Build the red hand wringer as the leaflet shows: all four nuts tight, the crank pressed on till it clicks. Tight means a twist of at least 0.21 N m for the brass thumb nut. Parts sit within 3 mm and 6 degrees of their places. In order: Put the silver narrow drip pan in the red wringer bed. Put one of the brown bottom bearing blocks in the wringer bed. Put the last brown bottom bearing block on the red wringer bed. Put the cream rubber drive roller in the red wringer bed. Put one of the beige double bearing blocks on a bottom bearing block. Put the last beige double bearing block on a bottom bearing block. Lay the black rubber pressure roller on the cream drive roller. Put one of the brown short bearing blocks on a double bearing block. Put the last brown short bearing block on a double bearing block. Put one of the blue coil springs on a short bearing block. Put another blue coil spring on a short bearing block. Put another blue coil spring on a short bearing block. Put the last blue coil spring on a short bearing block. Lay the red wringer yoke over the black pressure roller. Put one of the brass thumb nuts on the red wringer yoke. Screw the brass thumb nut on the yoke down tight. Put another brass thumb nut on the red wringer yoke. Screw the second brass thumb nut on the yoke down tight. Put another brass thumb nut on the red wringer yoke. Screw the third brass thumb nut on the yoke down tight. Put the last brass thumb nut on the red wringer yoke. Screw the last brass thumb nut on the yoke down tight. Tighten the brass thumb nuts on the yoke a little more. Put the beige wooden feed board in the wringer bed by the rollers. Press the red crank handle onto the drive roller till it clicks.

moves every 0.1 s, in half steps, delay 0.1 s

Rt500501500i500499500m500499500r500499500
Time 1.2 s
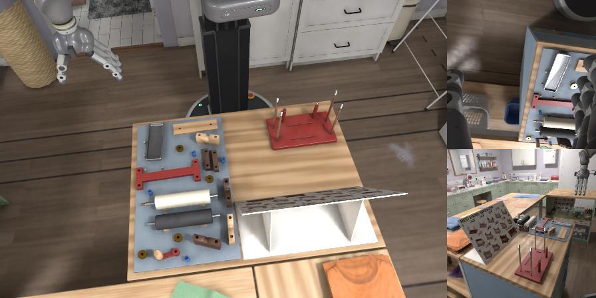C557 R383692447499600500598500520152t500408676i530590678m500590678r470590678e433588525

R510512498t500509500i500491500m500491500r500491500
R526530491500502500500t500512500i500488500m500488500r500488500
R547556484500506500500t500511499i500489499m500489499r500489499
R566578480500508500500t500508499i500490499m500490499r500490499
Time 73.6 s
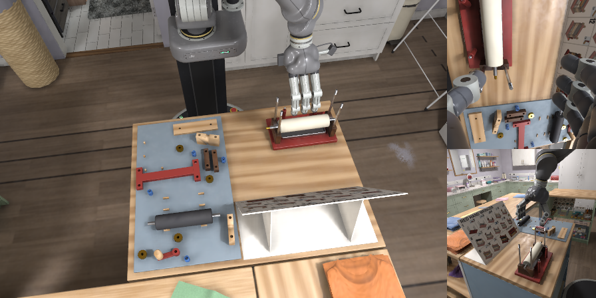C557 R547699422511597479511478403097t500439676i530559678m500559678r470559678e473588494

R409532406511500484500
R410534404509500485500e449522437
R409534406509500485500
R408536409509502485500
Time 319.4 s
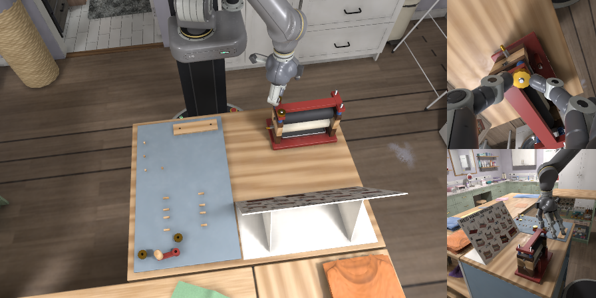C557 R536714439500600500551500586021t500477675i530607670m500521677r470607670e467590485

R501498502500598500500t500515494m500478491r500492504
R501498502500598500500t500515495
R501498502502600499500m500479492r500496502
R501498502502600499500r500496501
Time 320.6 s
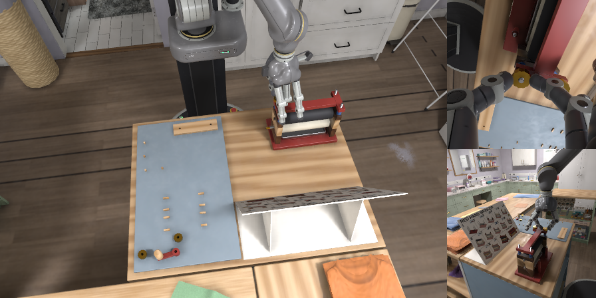C557 R535714438500600501527501404021t500477675i530600674m500521677r470595676e476589493

R502500499499598498500
R499498498499600498500
R499498498500600500500
R499498498500600500500
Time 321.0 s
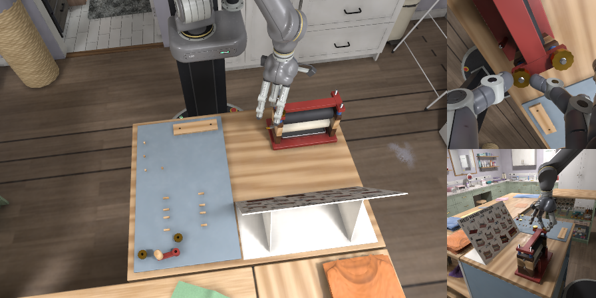C557 R535714438501600501452501412021t500477675i530600674m500521677r470595676e477588495

R499498498500600500500
R499498498500598500500
R499498498500596500500
R499498498500596500500
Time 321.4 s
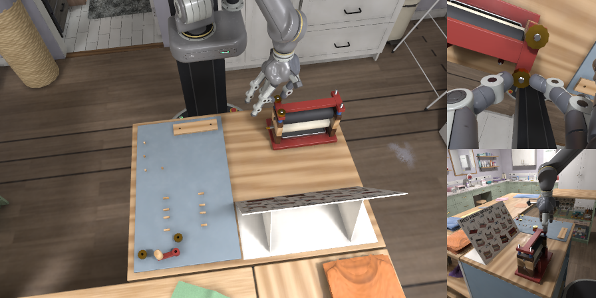C557 R535714439501600500405501470021t500477675i530600674m500521677r470595676e478588496

R497498499501596502500
R497500499501596502500
R497500499500594500500
R497498499500588500500
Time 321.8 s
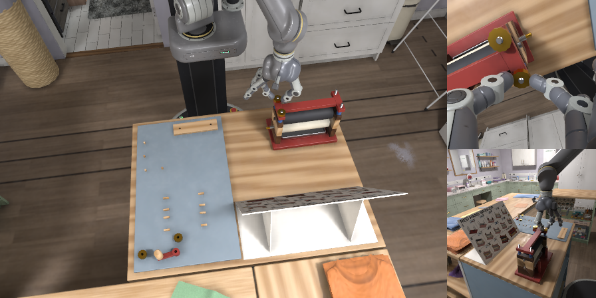C557 R535714439501600500410501543020t500477675i530600674m500521677r470595676e480588497

R498500501501554502500
R498500501501518502500m500481493
hold
hold
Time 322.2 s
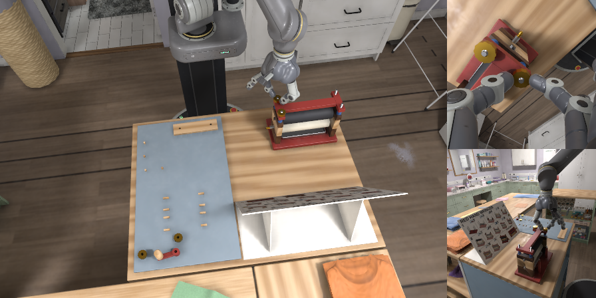C557 R535714439501600500428501570020t500477675i530600674m500520677r470595676e480588498

Rt500510497m500486495
Rt500503499m500495498
Rt500499500m500501500
Rt500498500m500502500
Rt500497500m500503500
R500502500t500496500m500504500
Rt500495500i500512493m500505500r500514493
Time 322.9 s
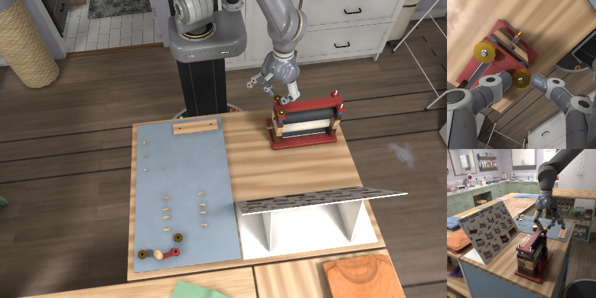C557 R535714439501600500429500570025t500474676i530600674m500523677r470595676e480588498

Ri500514491r500517491
Ri500512492r500517490
Ri500509493r500516489
Ri500510492r500513490
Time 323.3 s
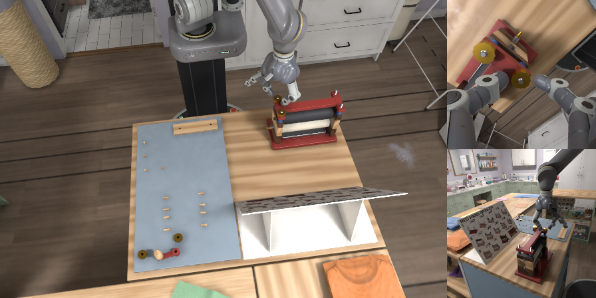C557 R535714439500600500429500570034t500470676i530613667m500527677r470610668e480588498

Ri500509492r500509492
Rr500505496
Ri500503497
Ri500502498m500501500r500501499
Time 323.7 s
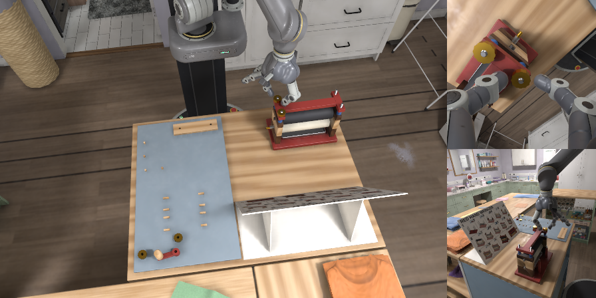C557 R535714439500600500429500570035t500469676i530623659m500528677r470623658e480588498

R500498500
R498490501r500500499
R498482501r500505496
R500478500r500505496
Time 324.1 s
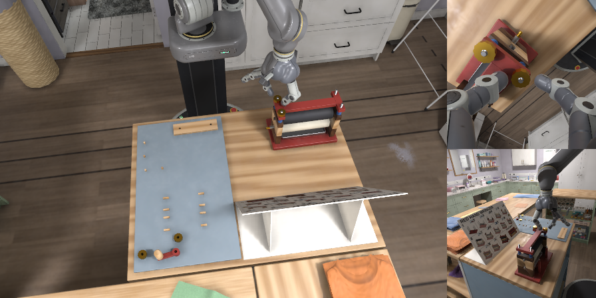C557 R535713439500600500429500570036t500469676i530624657m500528677r470620661e480588498

R502480499
R500488500r500502498
hold
hold
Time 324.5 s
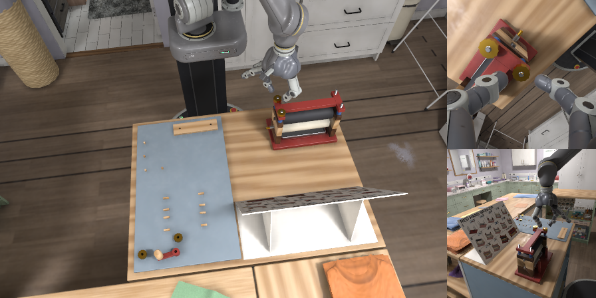C557 R535709439501600500429501570036t500469676i530624657m500529677r470625657e479587500

hold
R493488488500498500500t500499500m500501500
R482476473500496500500
R463484451500492500500
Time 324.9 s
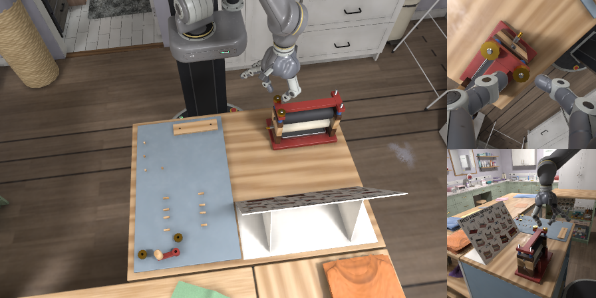C557 R534707437500600500428500569037t500469676i530624657m500529677r470625657e478587500

R447500429500488500500
R436516412500486500500e493512453
R430526404500484500500
R427530403500484500500
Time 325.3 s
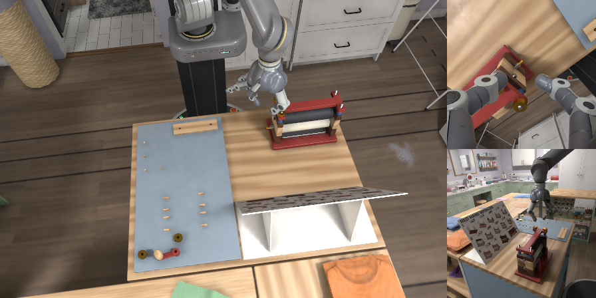C557 R521708421500600500421500562038t500468676i530624657m500529678r470625657e477588494

R429532407497484499500
R429536407497484499500
R429536407498482501500
R426536404498484501500
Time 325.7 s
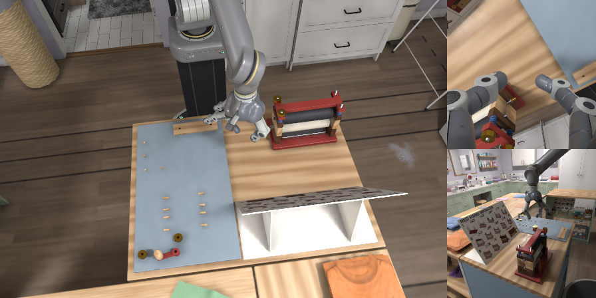C557 R505716400501600500414501551038t500468676i530624657m500529678r470625657e475594480

R426534404498484501500
R426532405498484501500
R428532405497484499500
R431534406497484499500
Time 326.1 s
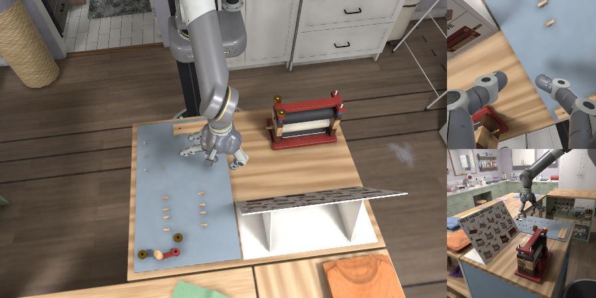C557 R488723379501600501408500539038t500468676i530624657m500529678r470625657e471603463

R431536406498484501500
R430536404498484501500e466568432
R430536404497484499500
R428536405497484499500
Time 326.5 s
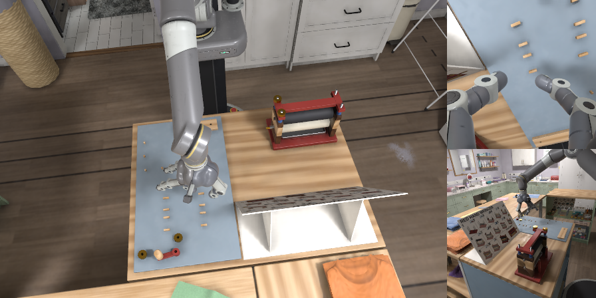C557 R472731358501600501404500527038t500468676i530624657m500529678r470625657e465617447

R432536408498484501500
R443538418498486501500
R455540432496490500500
R469538453496492500500
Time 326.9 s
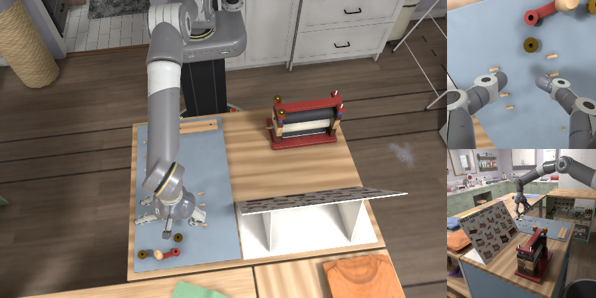C557 R457740339501600501401500515038t500468676i530624657m500529678r470625657e458638433

R484534472
R494520487
R500506496498500501500
hold
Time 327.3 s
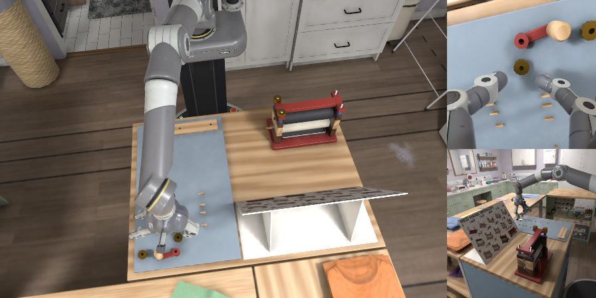C557 R453746334501600500401501513038t500468676i530624657m500529678r470625657e456650429

hold
hold
hold
R501516502
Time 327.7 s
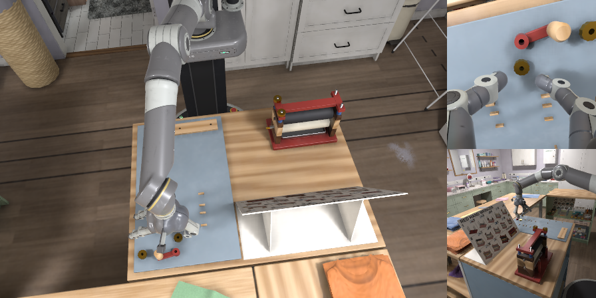C557 R453746334500600500401501513038t500468676i530624657m500529678r470625657e456650429

R501534502
R498540501
R497536499
R498526501
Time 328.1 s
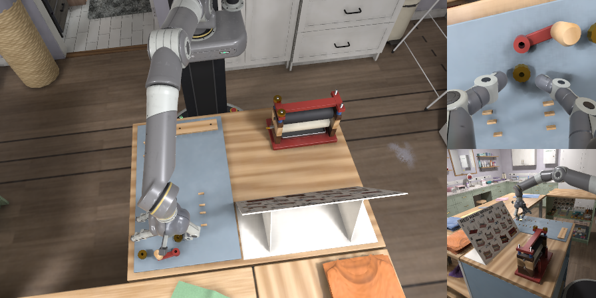C557 R453753334500600500401500513038t500468676i530624657m500529678r470625657e456653428

R500516500
R500508500
R501506502
hold
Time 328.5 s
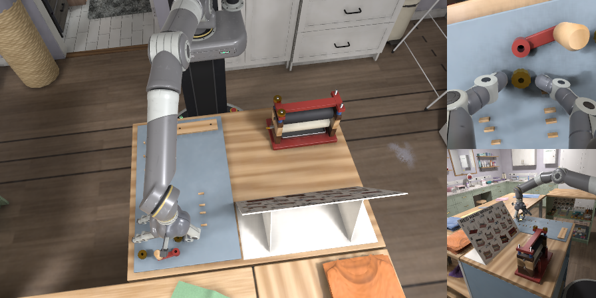C557 R453756334500600500401501513038t500469676i530624657m500529678r470625657e456655427

hold
R500502500t500504500m500496500
hold
hold
R496502502t500505500m500496500
